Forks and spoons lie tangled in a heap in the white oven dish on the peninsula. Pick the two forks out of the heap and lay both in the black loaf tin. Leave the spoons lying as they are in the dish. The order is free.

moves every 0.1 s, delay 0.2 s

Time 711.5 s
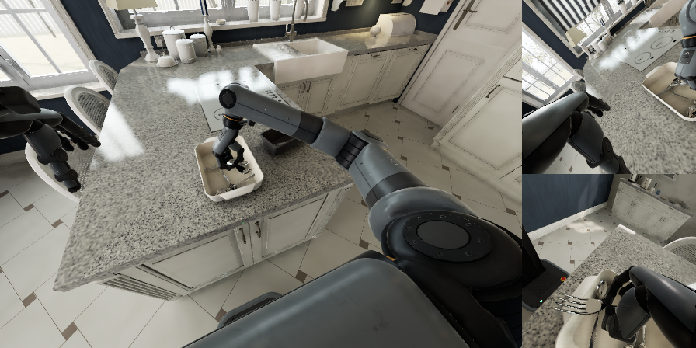C550 R477608353531595490413524457000t517537607i524552609m506544565r487542558e560572330 L415559309500600501539501408096t517513622i529394623m506393625r482393621e379528207

R503499502501503500500
R506499506501507500500
R509499511502512501500
R511499514503515501500
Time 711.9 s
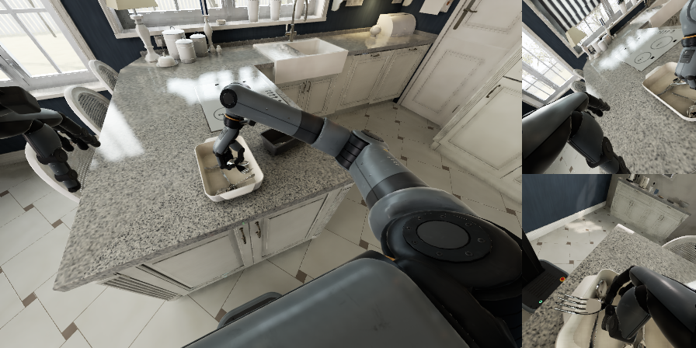C549 R478608354530595489411524462000t517537607i524552609m506544565r487542558e562572330 L415559309500600501539501408096t517513622i529394623m506393625r482393621e379528208

R512498515503517500500
R513498516503518500500
R513499516503518501500
R513499516504518501500
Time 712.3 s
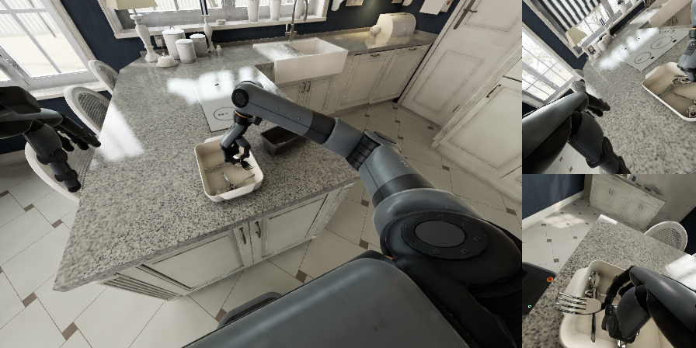C550 R483607360526596486404524486000t517537607i524552609m506544565r487542558e569572328 L415559309500600501539501408096t517513622i529394623m506393625r482393621e379528208

R514498516504518500500
R514498516503518500500
R513498515503518501500
R513498515504518501500
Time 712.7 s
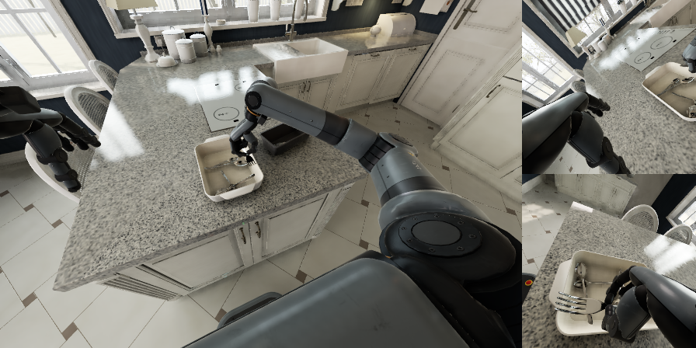C550 R488607367521596484404523514000t517537607i524552609m506544565r487542558e576571326 L415559309500600501539501408096t517513622i529394623m506393625r482393621e379528208

R514498516504518500500
R513498516503518500500
R513499516503519501500
R513499515503518501500
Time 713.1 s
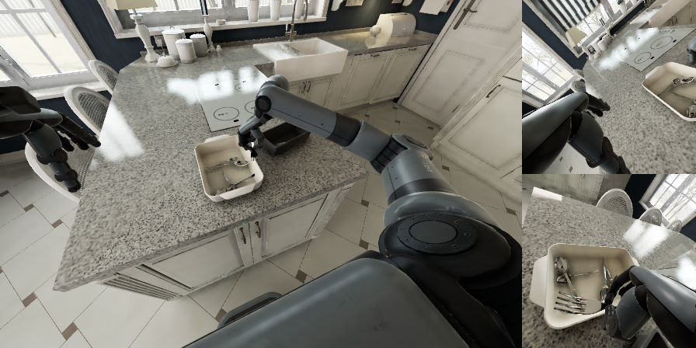C550 R494606374516597484411521540000t517537607i524552609m506544565r487542558e581570324 L415559309500600501539501408096t517513622i529394623m506393625r482393621e379528208

R513498515504518500500e510494496
R513498515504518500500
R513498516504518500500
R514499515503518500500
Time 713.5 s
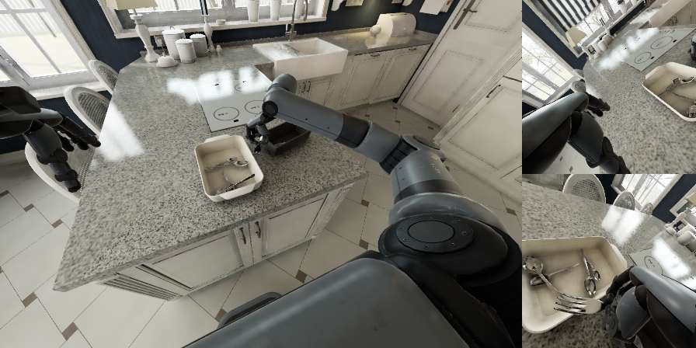C550 R499606381510598485425517564000t517537607i524552609m506544565r487542558e585569322 L415559309500600501539501408096t517513622i529394623m506393625r482393621e379528208

R514499515503518501500
R513499515504518501500
R513498515504518500500
R513498515503518500500
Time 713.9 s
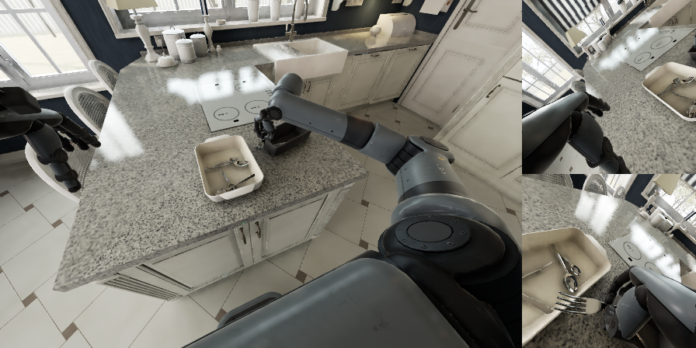C550 R504605388505599488445513583000t517537607i524552609m506544565r487542558e588569320 L415559309500600501539501408096t517513622i529394623m506393625r482393621e379528207

R513499515503519500500
R513499516503519500500
R514500518504518500500
R517501521504518500500
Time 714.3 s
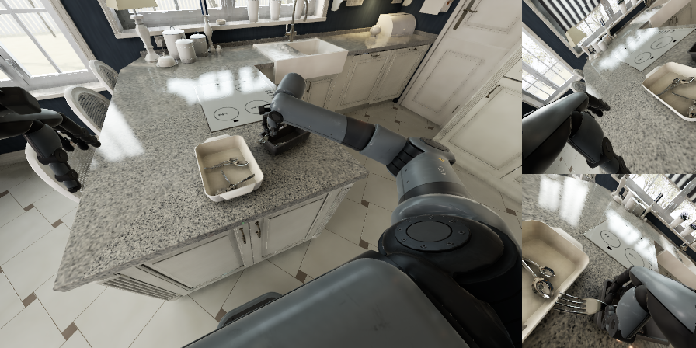C550 R509605394502600491467510594000t517537607i524552609m506544565r487542558e588569320 L415559309500600501539501408096t517513622i529394623m506393625r482393621e379528208

R522504526504518501500
R525506530504518501500
R526508531503517500500
R524508530503515500500
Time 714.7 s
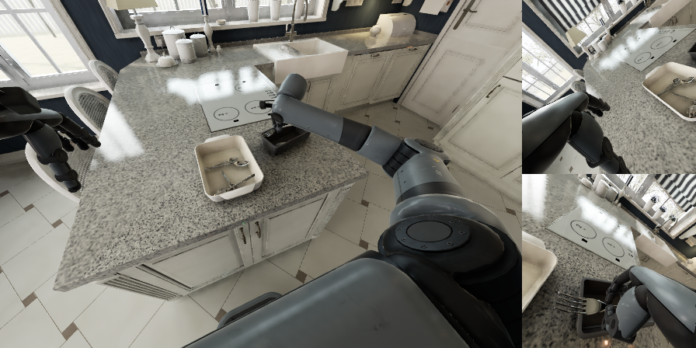C549 R519606407499600496497504600000t517537607i524552609m506544565r487542558e586571321 L415559309500600501539501408096t517513622i529394623m506393625r482393621e379528208

R520507525503512500500i500496497
R515505519502509500500m500501499r500500499
R509502510
hold
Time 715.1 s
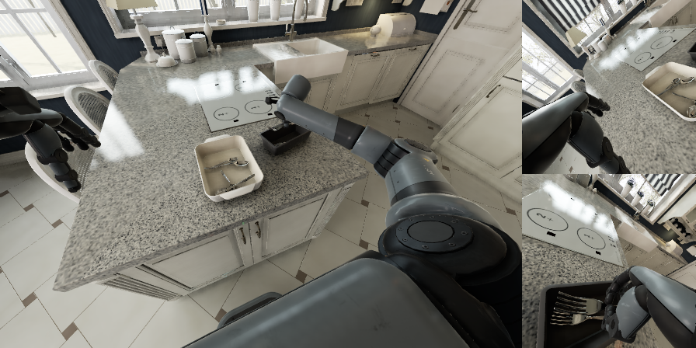C550 R527609418498600499516501599000t517537607i524551609m506544565r487542558e582572322 L415559309500600501539501408096t517513622i529394623m506393625r482393621e379528207

hold
Rt501503499i500497498m500499501r500500501
R499501500
R499509500498500502500e500500500
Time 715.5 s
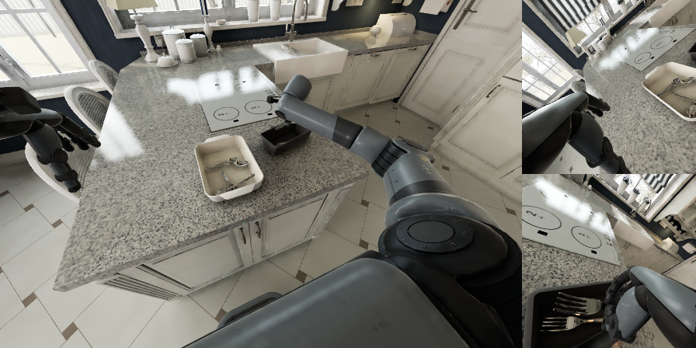C550 R528609419498600500517501599000t517537607i524551609m506545565r487542558e582572323 L415559309500600501539501408096t517513622i529394623m506393625r482393621e379528208

R499518499496500504500e499502500
R500524499497500503500
R500527499
R500527499
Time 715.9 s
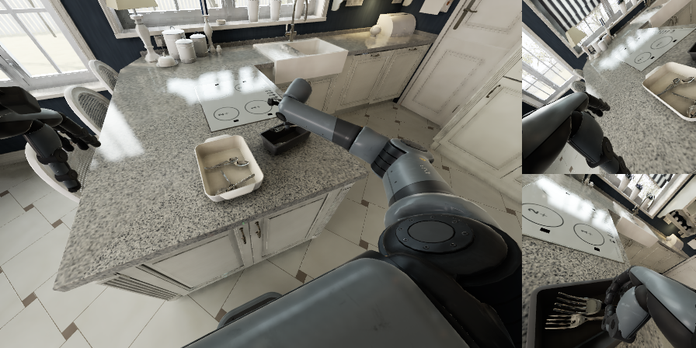C550 R527616418494600496517505598000t517537607i524551609m506544565r487542558e581574322 L415559309500600501539501408096t517513622i529394623m506393625r482393621e379528208

R501526499
R500525499
R500521500500500500500
R500513500
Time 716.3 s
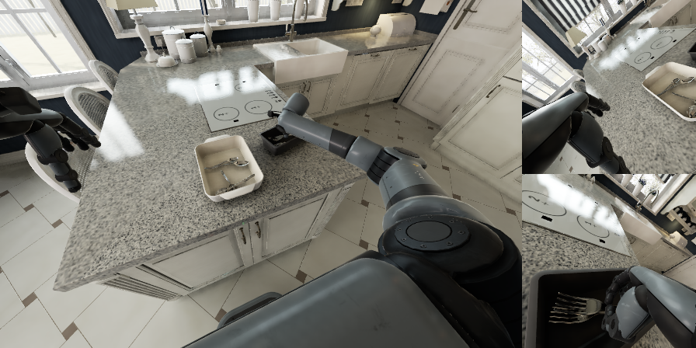C550 R527627418494600496517505598000t517537607i524551609m506544565r487542558e580578321 L415559309500600501539501408096t517513622i529394623m506393625r482393621e379528208

hold
hold
hold
hold
R501500500
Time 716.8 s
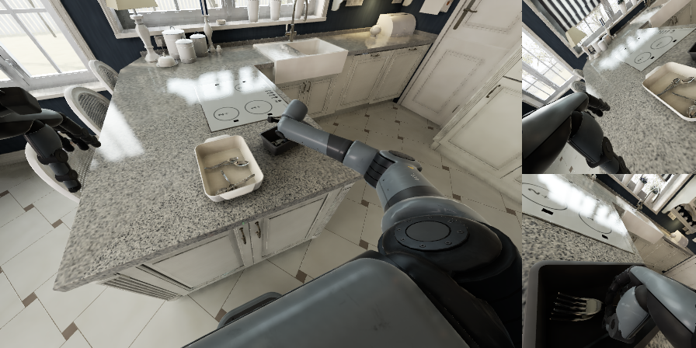C549 R527631418494600496517505598000t517537607i524551609m506544565r487542558e579579321 L415559309500600501539501408096t517513622i529394623m506393625r482393621e379528208

R500502500
R500504500
R500506499
R500506499
R500505500
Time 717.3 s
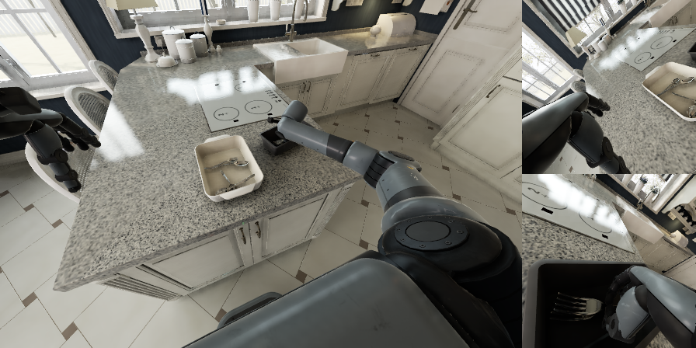C550 R527632418494600496517505598000t517537607i524551609m506544565r487542558e579580321 L415559309500600501539501408096t517513622i529394623m506393625r482393621e379528208

R500505500
R500506500
R500499500
hold
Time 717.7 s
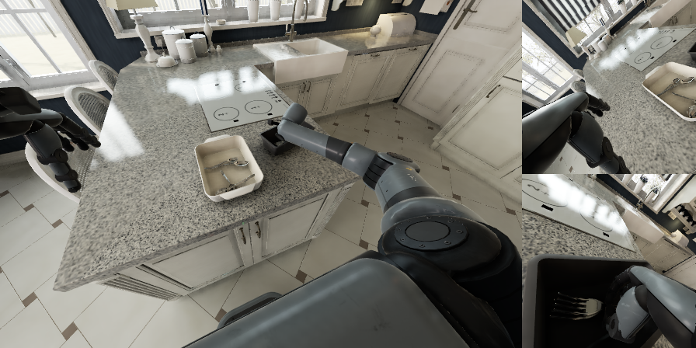C549 R527634419494600496517505598000t517537607i524552609m506544565r487542558e578581321 L415559309500600501539501408096t517513622i529394623m506393625r482393621e379528208

hold
hold
hold
hold
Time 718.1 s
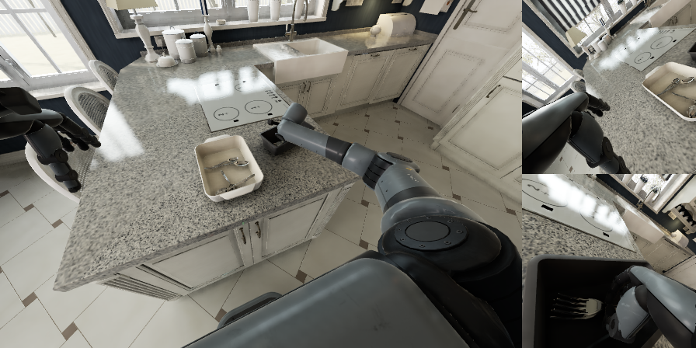C550 R527634418494600495517505598000t517537607i524552609m506544565r487542558e579581320 L415559309500600501539501408096t517513622i529394623m506393625r482393621e379528207

Rt501502499i500498499m500500501
Rt500501500i500499500m500500501
R500500499t500499500i500501500m500500499
Rt500498500i500502500m500500499
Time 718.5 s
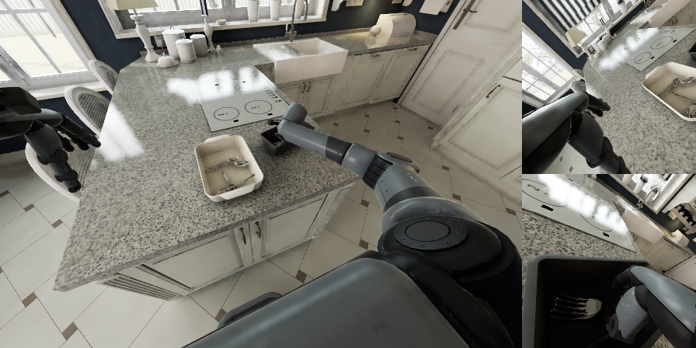C550 R527634418494600496517505598000t517537607i524552609m506544566r487542558e579581321 L415559309500600501539501408096t517513622i529394623m506393625r482393621e379528208

Rt500497500i500503500
Rt500497500i500503500
Rt500494500i501509500m500500502r500499502
Ri501509500m500500506r500499505
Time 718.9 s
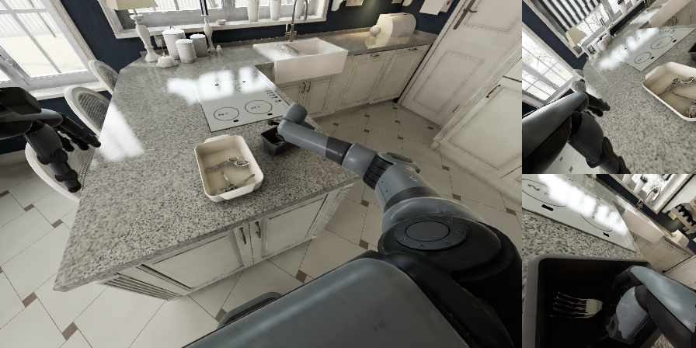C550 R527634418494600496517505598000t517535607i525554609m506544565r487542558e579581320 L415559309500600501539501408096t517513622i529394623m506393625r482393621e379528208

Rt501497500i501506500m500500506r500499505
Rm500500506r500499505
Rm500500504r500499504
Rm500500503
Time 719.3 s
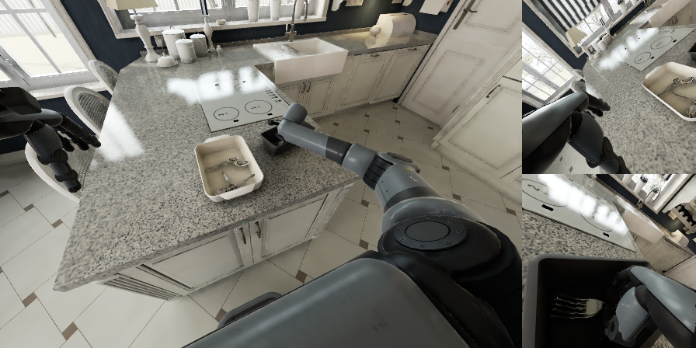C550 R527634418494600496517505598006t517530607i525562609m506544571r487541563e579581320 L415559309500600501539501408096t517513622i529394623m506393625r482393621e379528208

R500499500m500500502
R500494500
R500488500m500500501
R500482500
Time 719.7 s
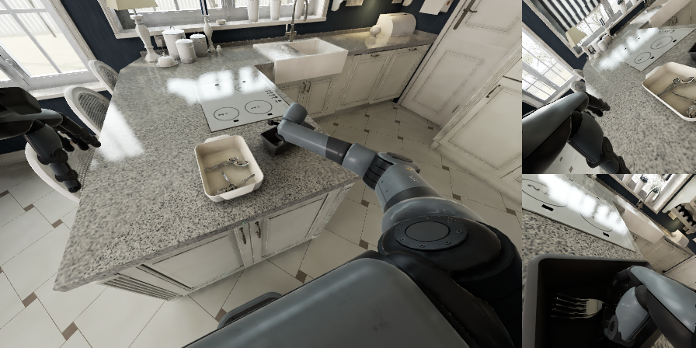C550 R527633418494600495517505598006t518530607i525562609m506544574r487540566e579580321 L415559309500600501539501408096t517513622i529394623m506393625r482393621e379528208

R500477500
R500469501
R500463501
R500460499
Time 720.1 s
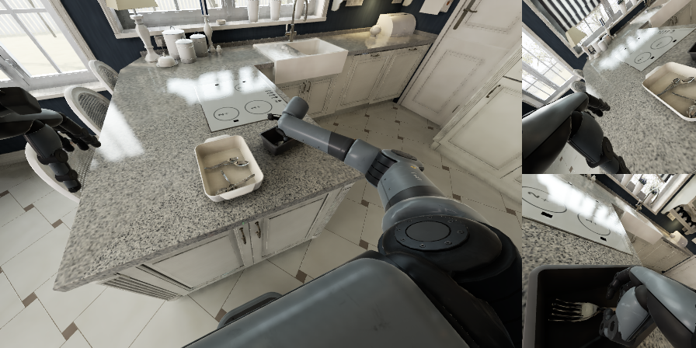C550 R527625418494600496517505598006t518530607i525562609m506544575r487540566e580577321 L415559309500600501539501408096t517513622i529394623m506393625r482393621e379528208

R501458498
R503456494499500500500e507481503
R504454491e509481501
R505456489e510482499
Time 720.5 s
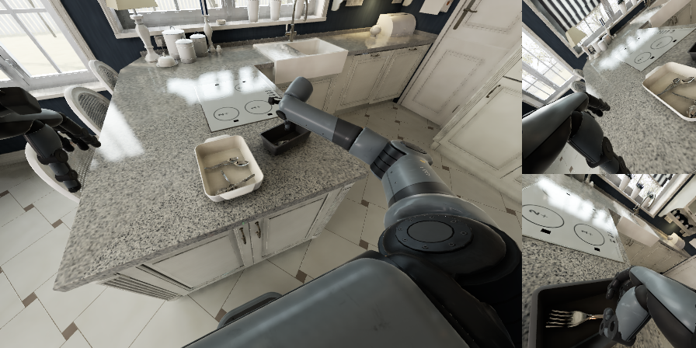C550 R528610418494600496517505598006t518530607i525562609m506544575r487540566e581573322 L415559309500600501539501408096t517513622i529394623m506393625r482393621e379528208

R505460489
R504469491
R502478493
R501489497
